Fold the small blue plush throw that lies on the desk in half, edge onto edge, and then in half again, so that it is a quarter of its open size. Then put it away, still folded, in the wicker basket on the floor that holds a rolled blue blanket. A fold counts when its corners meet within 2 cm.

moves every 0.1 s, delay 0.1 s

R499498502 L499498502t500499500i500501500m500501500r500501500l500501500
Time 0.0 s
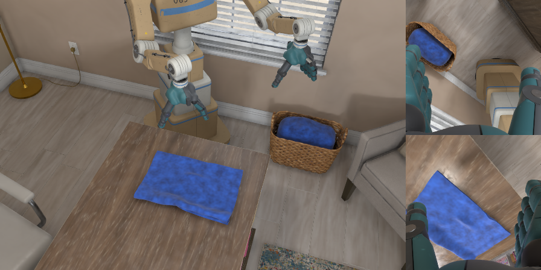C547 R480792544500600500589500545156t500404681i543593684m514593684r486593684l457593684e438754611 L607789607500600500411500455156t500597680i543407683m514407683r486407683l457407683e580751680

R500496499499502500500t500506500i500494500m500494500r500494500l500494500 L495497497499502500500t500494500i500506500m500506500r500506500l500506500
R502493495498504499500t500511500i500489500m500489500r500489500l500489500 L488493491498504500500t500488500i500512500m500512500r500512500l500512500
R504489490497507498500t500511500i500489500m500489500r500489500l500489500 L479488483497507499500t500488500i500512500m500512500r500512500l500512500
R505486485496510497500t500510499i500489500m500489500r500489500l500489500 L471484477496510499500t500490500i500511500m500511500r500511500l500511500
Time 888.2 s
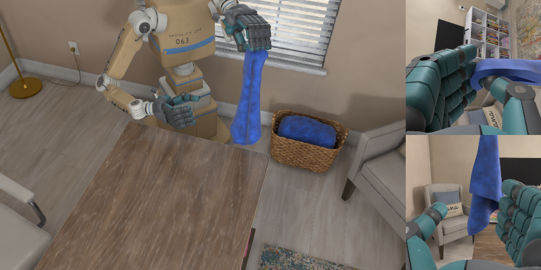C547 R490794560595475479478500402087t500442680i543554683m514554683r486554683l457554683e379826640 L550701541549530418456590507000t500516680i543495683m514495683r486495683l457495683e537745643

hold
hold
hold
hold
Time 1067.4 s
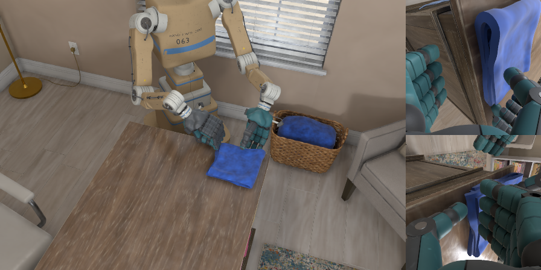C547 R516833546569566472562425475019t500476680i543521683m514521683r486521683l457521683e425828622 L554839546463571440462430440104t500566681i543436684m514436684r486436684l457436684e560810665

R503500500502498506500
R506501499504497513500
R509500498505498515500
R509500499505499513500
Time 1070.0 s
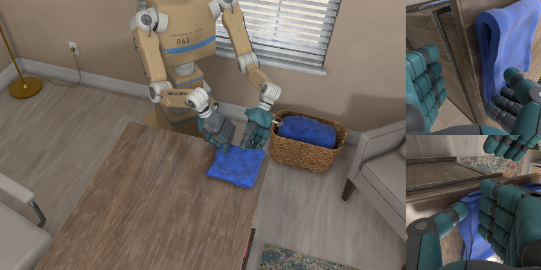C547 R525835544545588483582452470015t500478680i543519683m514519683r486519683l457519683e449814612 L554839546463571440462429440104t500566681i543436684m514436684r486436684l457436684e560810665

R496500502497500492500t500501500i500501500m500501500r500501500l500501500
R497499502498500493500t500509497i500497499m500497499r500497499l500497499
Rt500516493i500494498m500494498r500494498l500494498
Rt500518492i500492497m500492497r500492497l500492497
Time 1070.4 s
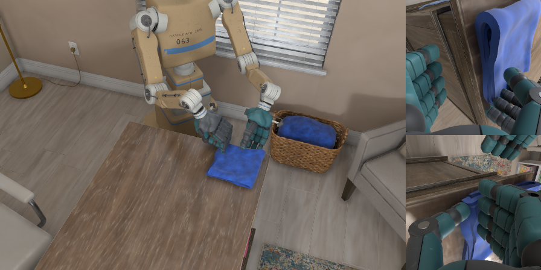C547 R524835544552583481578444471006t500485679i543517683m514517683r486517683l457517683e444818614 L554839546463571440462430440104t500566681i543436684m514436684r486436684l457436684e560810665

R500498501499499499500t500513494i500494498m500494498r500494498l500494498
Rt500508497l500496499
R500499502500500500500t500506497i500497499m500496499r500496499
Rt500505498m500497499r500497499l500497499
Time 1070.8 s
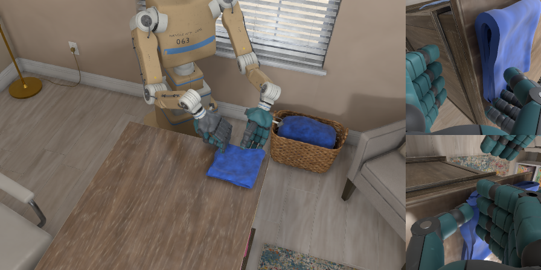C547 R524835544553582481578443472002t500487677i543515682m514515682r486515682l457515682e443819614 L554839546463571440462430440104t500566681i543436684m514436684r486436684l457436684e560810665

R500495501t500504499
R500492501i500498500m500498500r500498500l500498500
R500490501t500504499
R500489502
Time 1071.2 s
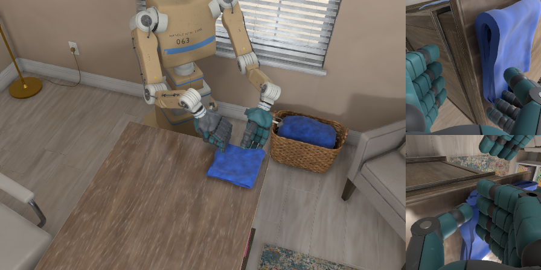C547 R524833544553583481578444472003t500487678i543516683m514516683r486516683l457516683e444818613 L554839546463571440462430440104t500566681i543436684m514436684r486436684l457436684e560810665

R500489502t500503499
R500490502t500502500
R500493501t500501500i500499500l500499500
Rm500499500r500499500
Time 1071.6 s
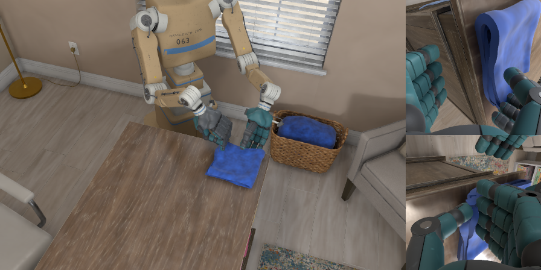C547 R524830544553583481578444472003t500486678i543515683m514515683r486515683l457515683e444816612 L554839546463571440462430440104t500566681i543436684m514436684r486436684l457436684e560810665

Rt500501500
Rt500500501
R500498502t500499501
R502499506500502500500t500499501 L503497501500499500500
R503501511500505500500 L506496501500497500500
R504502513500506500500t500499500 L508496501500497500500
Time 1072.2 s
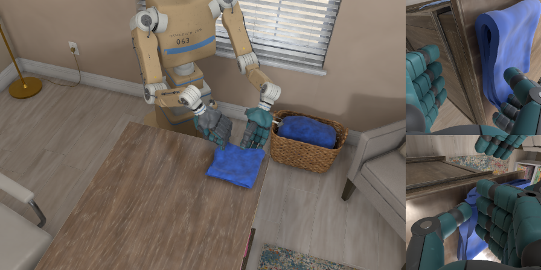C547 R524830545553583480577444470005t500485680i543515683m514515683r486515683l457515683e445818614 L555839546463571440463430439104t500566681i543436684m514436684r486436684l457436684e561810665

R504501513500506500500 L507496502500497500500
R504501511500505500500 L506496501499497500500
R504500509500504500500 L504497501
R504500508500503500500 L503498502500499500500
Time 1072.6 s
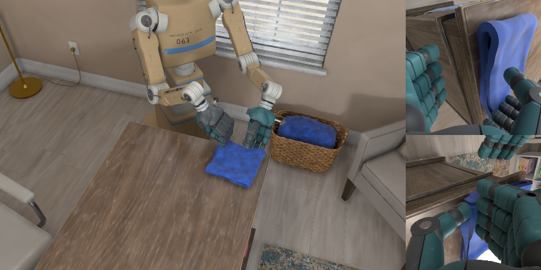C547 R526831550551582475574443464005t500484680i543515683m514515683r486515683l457515683e448822619 L558838546466571438466429438104t500566681i543436684m514436684r486436684l457436684e562810666

R503499507500503500500 L502498501500499500500
R503499507500503500500m500501500 L502498501500499500500
R503499507500503501500r500501500l500501500 L502498501500499500500
R503499507500503500500 L502498502500499500500
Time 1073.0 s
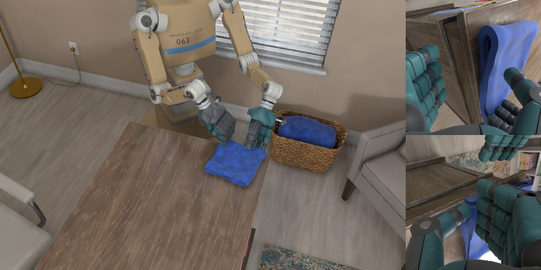C547 R527832552550583473572443460005t500484680i543515683m514515683r486515683l457515683e450824622 L559838545467571438467429438104t500566681i543436684m514436684r486436684l457436684e562810666

R504499507500503500500i500500501 L502498502500499500500
R503500507500503500500 L502498502
R503499508500502500500 L502498501500499500500
R501499505500502500500
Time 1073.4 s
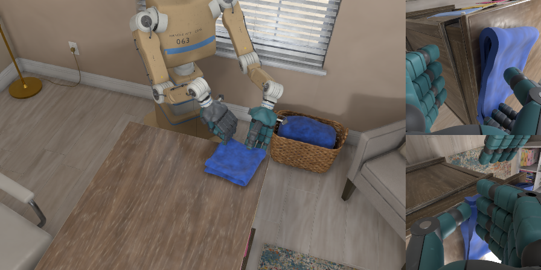C547 R529832555548583471570444457006t500484680i543515683m514515683r486516683l457515683e453825625 L561838546467571437468429437104t500566681i543436684m514436684r486436684l457436684e563810666

hold
R500499501t500498500
hold
hold
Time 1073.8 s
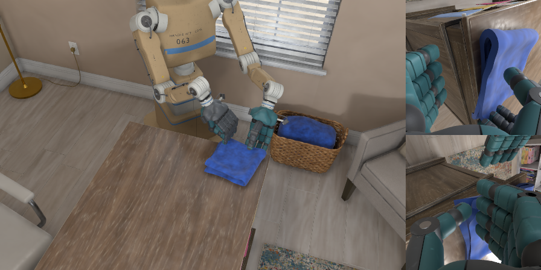C547 R529833555548583470570444456008t500482680i543516683m514516683r486516683l457515683e453826625 L561838545468571437468430437104t500566681i543436684m514436684r486436684l457436684e563810666

hold
hold
L498498502
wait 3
R495497504497500496500t500494500i500505500m500505500r500505500l500505500
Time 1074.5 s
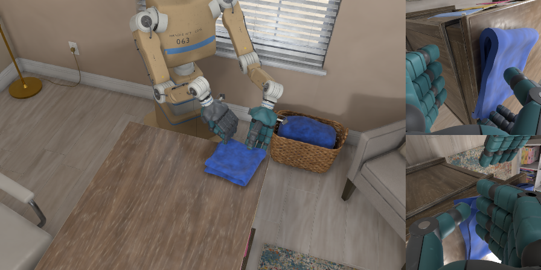C547 R529832555548583470570444456008t500482680i543516683m514516683r486516683l457516683e454825625 L561838546468571437468430437104t500566681i543436684m514436684r486436684l457436684e562810666

R491497506495500492500t500489500i500511500m500511500r500511500l500511500
R490498507496501492500t500484500i500516500m500516500r500516500l500516500
R492498506497501493500t500483500i500515500m500515500r500515500l500515500
R493499504497501494500
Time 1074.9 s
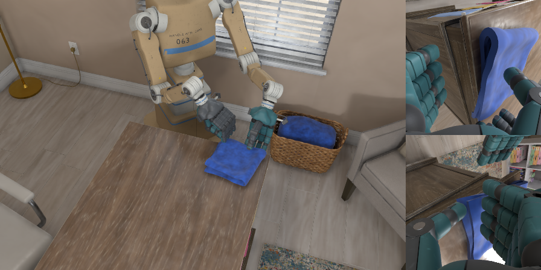C547 R526832558556575465563434459034t500470680i543530683m514530683r486530683l457530683e447832631 L560838546468571437468430437104t500566681i543436684m514436684r486436684l457436684e562810666

R494499503498501495500
R494499504498501495500t500496500i500502500m500502500r500502500l500502500
R494500504498501495500
R494500504498501495500
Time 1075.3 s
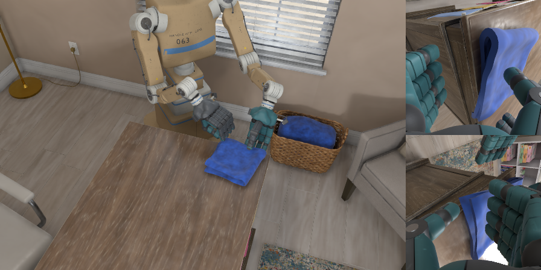C547 R523832559561569461557428460046t500462680i543534683m514534683r486534683l457534683e441836635 L561838546468571437468430437104t500566681i543436684m514436684r486436684l457436684e562810666

R494500504498500495500
R495501504499500496500
R495501503499501496500
R495502504499501496500
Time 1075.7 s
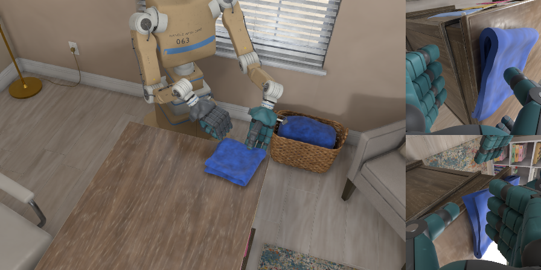C547 R521833560565564459551423461046t500462680i543535683m514535683r486535683l457535683e437839639 L560838546468571437468430437104t500566681i543436684m514436684r486436684l457436684e562810666

R495502504499501496500
hold
hold
R500498501
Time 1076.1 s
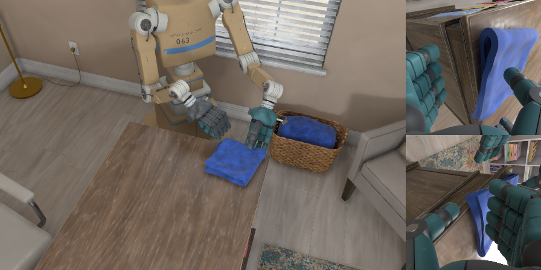C547 R520834560567561458548421462046t500462680i543535683m514535683r486535683l457535683e434840641 L561838545468571437468430437104t500566681i543436684m514436684r486436684l457436684e562810666

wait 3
R500499501
R500499500
hold
hold
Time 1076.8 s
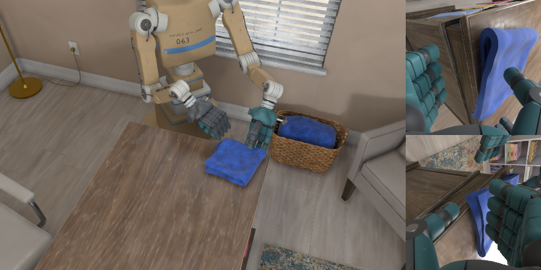C547 R520834560567561458548421461046t500462680i543535683m514535683r486535683l457535683e434840641 L560838545468571437468430437104t500566681i543436684m514436684r486436684l457436684e562810666

hold
R502504500497499498500t500494500i500506500m500506500r500506500l500506500
R505509498494498496500t500488500i500512500m500512500r500512500l500512500
R507510497494498497500t500486500i500513500m500513500r500513500l500513500
R508506496495498497500
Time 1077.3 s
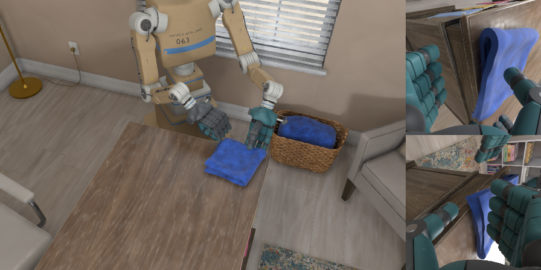C547 R521837559570557456546418467059t500457680i543542683m514542683r486542683l457542683e434842645 L560838546468571437468430437104t500566681i543436684m514436684r486436684l457436684e562810666

R510504496497499498500i500505500m500505500r500505500l500505500
R511502495498499499500
R512500495498499499500
R512499495
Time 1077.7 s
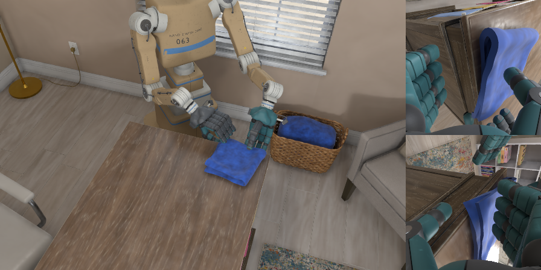C547 R526839556572553455545415471074t500449680i543548683m514548683r486548683l457548683e436842645 L561838546468571437468430437104t500566681i543436684m514436684r486436684l457436684e562810666

R511498496499500500500
R511496496
R510493496
R508491497
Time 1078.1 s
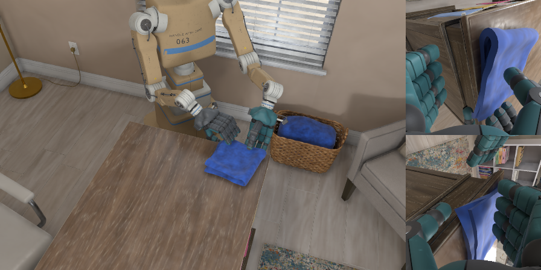C547 R531838554572553455545415472074t500448680i543548683m514548683r486548683l457548683e440840643 L561838546468571437468430437104t500566681i543436684m514436684r486436684l457436684e562810666

R505490499
R502491500
R501491500
R501491500
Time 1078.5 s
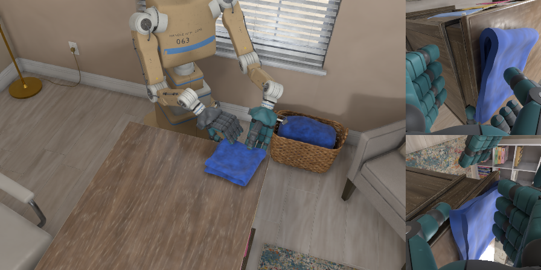C547 R533835553572553455545415472074t500448680i543548683m514548683r486548683l457548683e442839641 L561838546468571437468430437104t500566681i543436684m514436684r486436684l457436684e562810666

R501491501
R500492501
R500492501500500501500
R500491500
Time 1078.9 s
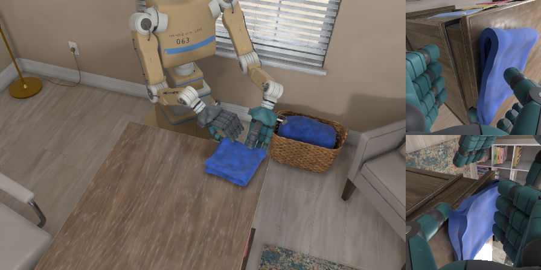C547 R533832553572553455545415472074t500448680i543548683m514548683r486548683l457548683e443838640 L561838546468571437468430437104t500566681i543436684m514436684r486436684l457436684e562810666

R500491500
R500492501
R500494501501500500500
hold
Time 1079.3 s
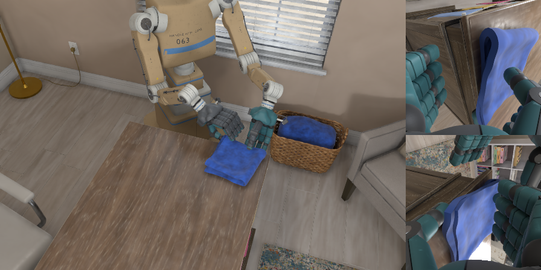C547 R533829553572553455545415472074t500448680i543548683m514548683r486548683l457548683e443837638 L561838545468571437468430437104t500566681i543436684m514436684r486436684l457436684e562810666

hold
hold
R499499501500500501500t500503500i500497500m500497500r500497500l500497500
R498500501t500505500i500495500m500495500r500495500l500495500
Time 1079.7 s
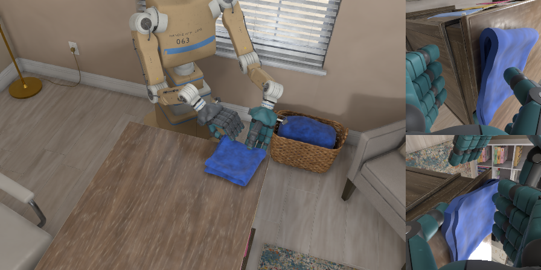C547 R533829552571554456546416471074t500448680i543548683m514548683r486548683l457548683e443837637 L561838546468571437468430437104t500566681i543436684m514436684r486436684l457436684e562810666

hold
R499499502t500505500i500495500m500495500r500495500l500495500
R499499502500500501500t500505500i500495500m500495500r500495500l500495500
R498500502t500505500i500495500m500495500r500495500l500495500
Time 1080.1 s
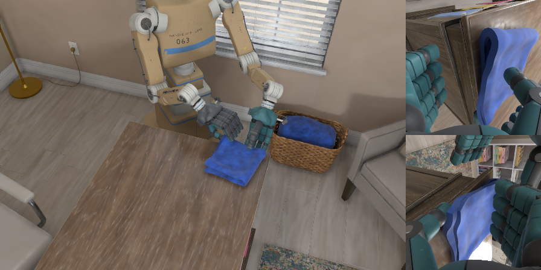C547 R532830553571555456547417471063t500453680i543542683m514542683r486542683l457542683e443837637 L561838546468571437468430437104t500566681i543436684m514436684r486436684l457436684e562810666

R499500502t500505500i500495500m500495500r500495500l500495500
R498500502501500501500t500505500i500495500m500495500r500495500l500495500
Rt500505500i500495500m500495500r500495500l500495500
R499499502t500505500i500495500m500495500r500495500l500495500
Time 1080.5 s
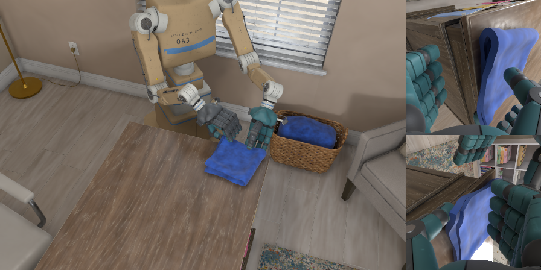C547 R532830553570556456548417470053t500458680i543537684m514537684r486537684l457537684e443837637 L561838546468571437468430437104t500566681i543436684m514436684r486436684l457436684e562810666

R499500502500500501500t500505500i500495500m500495500r500495500l500495500
R498499502t500505500i500495500m500495500r500495500l500495500
R498499502t500505500i500495500m500495500r500495500l500495500
R498500502501500501500t500505500i500495500m500495500r500495500l500495500
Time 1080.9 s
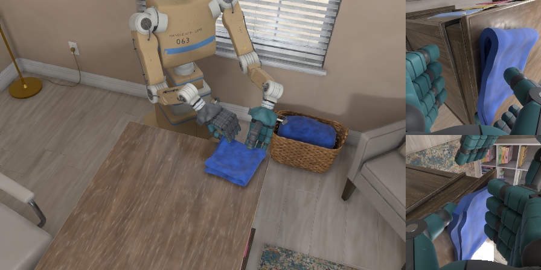C547 R531831553570557456548418470043t500462680i543531683m514531683r486531683l457531683e442837638 L561838546468571437468430437104t500566681i543436684m514436684r486436684l457436684e562810666

R499499502t500505500i500495500m500495500r500495500l500495500
R499498502t500505500i500495500m500495500r500495500l500495500
R498499502500500501500t500505500i500495500m500495500r500495500l500495500
R498500502t500505500i500495500m500495500r500495500l500495500
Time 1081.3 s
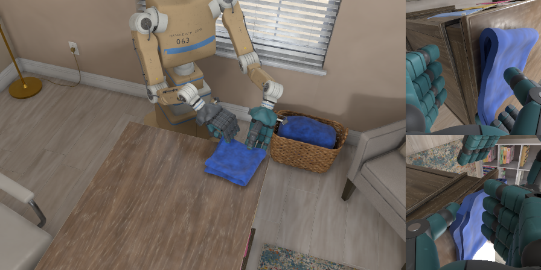C547 R531832554569558457550419469032t500467680i543525683m514525683r486525683l457525683e442837637 L561838546468571437468430437104t500566681i543436684m514436684r486436684l457436684e562810666

R499500502t500505500i500495500m500495500r500495500l500495500
R499501502501500501500t500505500i500495500m500495500r500495500l500495500
R498501502t500505500i500495500m500495500r500495500l500495500
R498500502t500504500i500495500m500495500r500495500l500495500
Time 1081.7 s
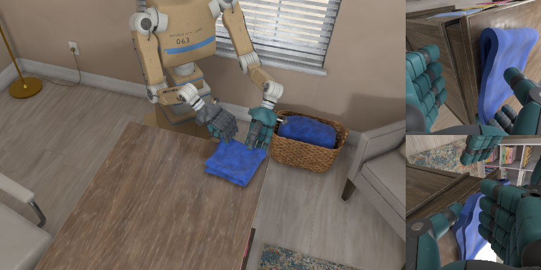C547 R530833554568559457550420469021t500472680i543519683m514519683r486519683l457519683e442837637 L561838546468571437468430437104t500566681i543436684m514436684r486436684l457436684e562810666

R498501502t500504500i500495500m500495500r500495500l500495500
R499500502500500501500t500504500i500495500m500495500r500495500l500495500
R499501502t500504500i500495500m500495500r500495500l500495500
R499500502t500504500i500495500m500495500r500495500l500495500
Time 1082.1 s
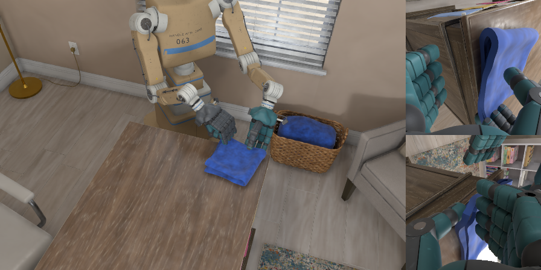C547 R529834554568560458551420469012t500476680i543514683m514514683r486514683l457514683e442837638 L561838546468571437468430437104t500566681i543436684m514436684r486436684l457436684e562810666

R499500502501500501500t500504500i500495500m500495500r500495500l500495500
Rt500504500i500495500m500495500r500495500l500495500
Rt500504500i500495500m500495500r500495500l500495500
Rt500505500i500495500m500495500r500495500l500495500
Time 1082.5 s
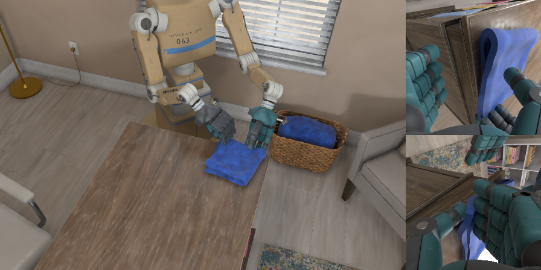C547 R529834555567561458552421468004t500479680i543509684m514509684r486509684l457509684e442837638 L561838545468571437468430437104t500566681i543436684m514436684r486436684l457436684e562810666

Rt500502500i500495500m500495500r500495500l500495500
Rt500507497i500496498m500496498r500496498l500496498
R499498501t500515494i500493497m500493497r500493497l500493497
R500494500500499500500t500521492i500491496m500491496r500491496l500491496
R500488498t500520492
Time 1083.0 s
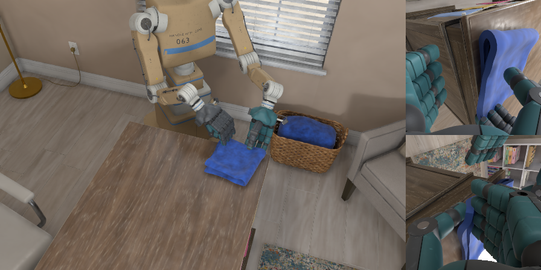C547 R529833554568561458552421468001t500480680i543506684m514506684r486506684l457506684e442837637 L561838546468571437468430437104t500566681i543436684m514436684r486436684l457436684e562810666

R500486497500498500500
R501487497500498500500
R501489498500498500500
R500491498
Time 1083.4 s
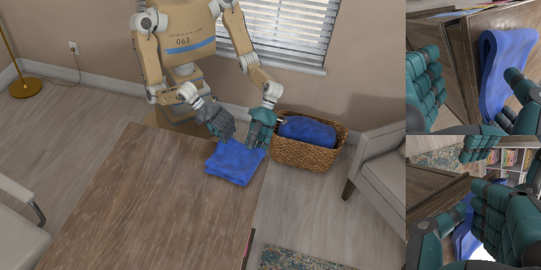C547 R530829553569561460553421470000t500480680i543506684m514506684r486506684l457506684e441834632 L561838545468571437468430437104t500566681i543436684m514436684r486436684l457436684e562810666

R500492498500499500500
R500492498
R500492497500499500500
R500492497
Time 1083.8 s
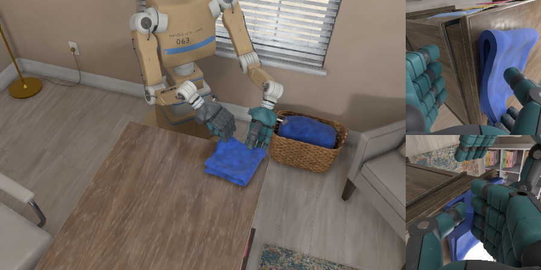C547 R530826551569561462554421470000t500480680i543506684m514506684r486506684l457506684e441832629 L561838546468571437468430437104t500566681i543436684m514436684r486436684l457436684e562810666

R500492497
R501493497500499500500
R501493497
R500493498499499500500
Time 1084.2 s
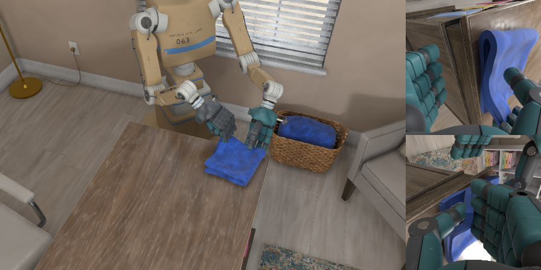C547 R530824549569561463554421471000t500480680i543506684m514506684r486506684l457506684e440830626 L561838545468571437468430437104t500566681i543436684m514436684r486436684l457436684e562810666

R499494499
hold
hold
hold
R501502499500498499500
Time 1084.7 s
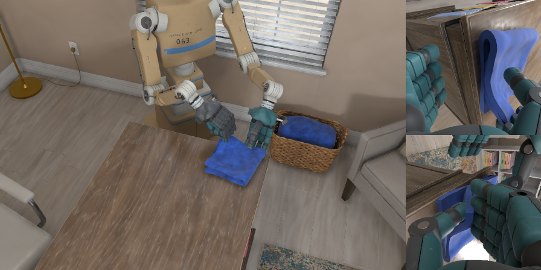C547 R530823549570561462554421472000t500480680i543506684m514506684r486506684l457506684e440829625 L560838545468571437468430437104t500566681i543436684m514436684r486436684l457436684e562810666

R502506496500497499500
R501506497500497499500
R501503499499498499500
R500503500499498499500
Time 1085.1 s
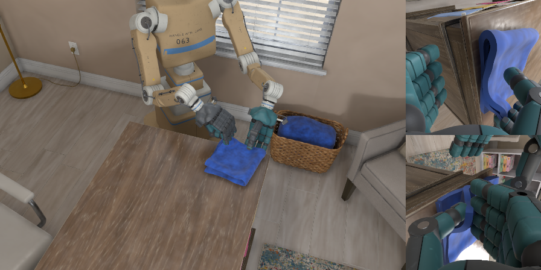C547 R530825547572560465554420474000t500480680i543506684m514506684r486506684l457506684e438829624 L560838545468571437468430437104t500566681i543436684m514436684r486436684l457436684e562810666

R500503500
R500502499500499499500
R499502500499498499500
R499503501
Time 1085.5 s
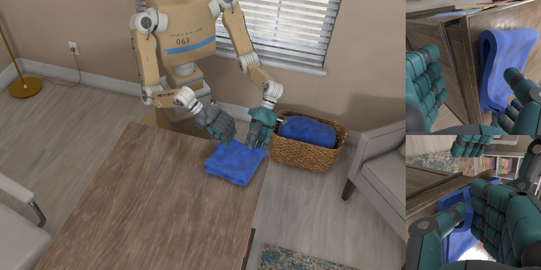C547 R531827547574559466553419476000t500480680i543506684m514506684r486506684l457506684e437829624 L560838545468571437468430437104t500566681i543436684m514436684r486436684l457436684e562810666

R499503501500499499500
R500503501500499499500
R499503501
R499502502499499499500
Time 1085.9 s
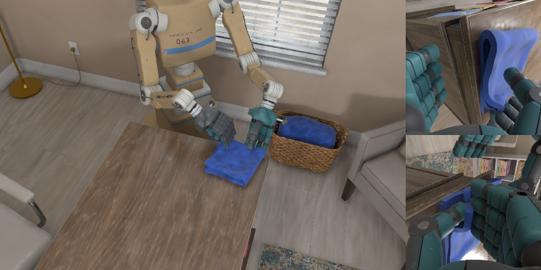C547 R530829546575558467553418477000t500480680i543506684m514506684r486506684l457506684e436830625 L560838545468571437468430437104t500566681i543436684m514436684r486436684l457436684e562810666

R499502502
R499503502
R499503502500500499500
R499503501
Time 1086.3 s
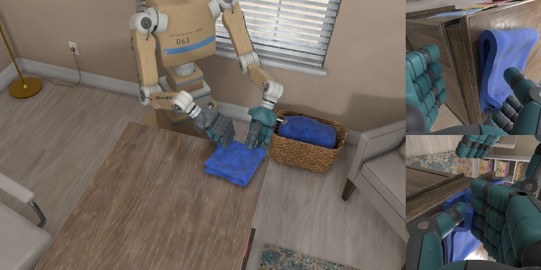C547 R530831547576557467552418478000t500480680i543506684m514506684r486506684l457506684e434831626 L560838545468571437468430437104t500566681i543436684m514436684r486436684l457436684e562810666

R499502501499500499500
hold
R500499502
hold
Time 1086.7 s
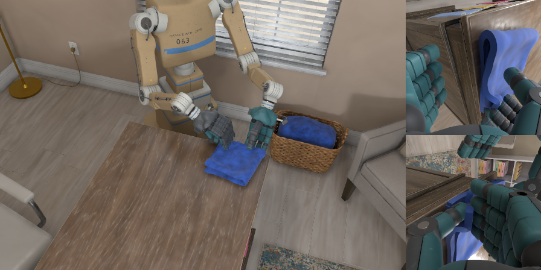C547 R529832547576555467551417479000t500480680i543506684m514506684r486506684l457506684e434832627 L560838545468571437468430437104t500566681i543436684m514436684r486436684l457436684e562810666

hold
R499496501500499499500
R498494501500498498500
R496494502499498498500
R494496502499499498500
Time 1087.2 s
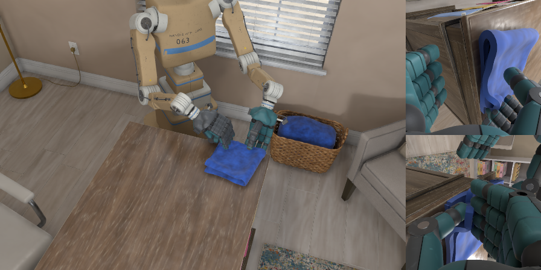C547 R529831547578554468550416480000t500480680i543506684m514506684r486506684l457506684e432832627 L560838545468571437468430437104t500566681i543436684m514436684r486436684l457436684e562810666

R494497502
R495498502
R497499502
R497500502
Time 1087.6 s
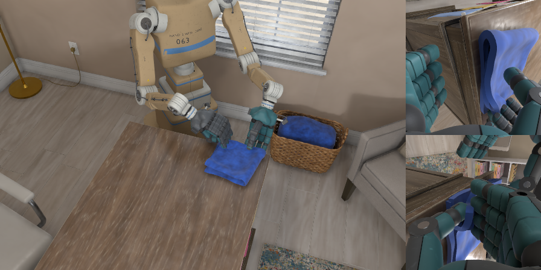C547 R527830547579553468549415481000t500480680i543506684m514506684r486506684l457506684e429832627 L560838545468571437468430437104t500566681i543436684m514436684r486436684l457436684e562810666

hold
hold
hold
hold
R502498501 L503498500
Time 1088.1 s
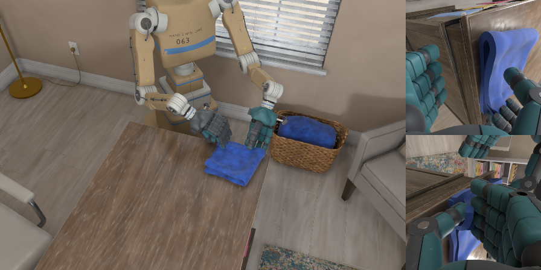C547 R526831547579553468549415481000t500480680i543506684m514506684r486506684l457506684e429832627 L560838545468571437468430437104t500566681i543436684m514436684r486436684l457436684e562810666

R505497501 L507499498499499500500
R506497500 L509500498499498500500
R505498500 L508500499
R504499501 L506499499500499499500
